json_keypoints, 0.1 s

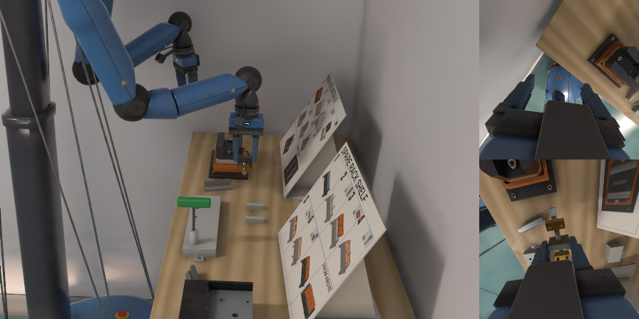R 493 -29 978, 0 0 -100, 100 1 0, 42. L 295 334 1051, 11 6 -99, 47 -88 0, 94. Base. Camera 499 -1695 1700, -1 92 -40, 100 3 4
{"right": {"points": [492.7, -28.5, 1098.3, 462.1, -29.0, 978.2, 523.9, -28.6, 978.4]}, "left": {"points": [281.4, 326.4, 1169.8, 321.7, 283.5, 1050.7, 268.0, 384.0, 1050.8]}, "base": [0.0, 0.0, 0.000]}

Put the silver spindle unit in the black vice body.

{"right": {"points": [479.6, 20.1, 1114.0, 454.0, 20.2, 993.9, 505.8, 20.6, 994.1]}, "left": {"points": [280.9, 326.3, 1169.9, 321.2, 283.3, 1050.9, 267.6, 383.9, 1051.0]}, "base": [0.0, -0.1, 0.000]}
